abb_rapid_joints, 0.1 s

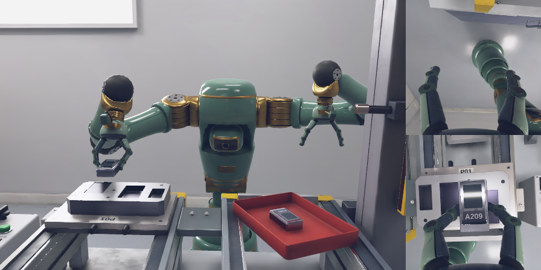R joints 77 43 -35 91 55 -103 117, 524 -248 1000, 50 1 -87, 0 -100 -1, 30, tips 0 -20 96, 0 21 97. L joints 101 68 -63 121 -72 115 -32, 320 236 1009, 0 0 -100, 0 -100 0, 83, tips 0 50 96, 0 -49 97. Torso joints 285. Camera 1227 -26 1215, -98 -4 -20, -5 100 0
T_ROB_R: MoveAbsJ [77.3,42.8,-35.2,91.0,55.2,-103.4,116.7], vmax, fine, tool0;
T_ROB_R: g_MoveTo 30.0;
T_ROB_R: Set_thumb [0.0,-20.3,95.8];
T_ROB_R: Set_index [0.0,20.6,96.6];
T_ROB_L: MoveAbsJ [101.0,68.0,-62.9,121.3,-71.8,114.9,-32.4], vmax, fine, tool0;
T_ROB_L: g_MoveTo 83.2;
T_ROB_L: Set_thumb [0.0,49.7,96.4];
T_ROB_L: Set_index [0.0,-49.3,96.7];
Set_torso [285.2];

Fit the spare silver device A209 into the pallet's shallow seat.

T_ROB_R: MoveAbsJ [74.7,45.7,-33.9,92.4,55.7,-101.6,115.1], vmax, fine, tool0;
T_ROB_R: g_MoveTo 15.0;
T_ROB_R: Set_thumb [0.0,1.0,87.1];
T_ROB_R: Set_index [0.0,-9.5,81.7];
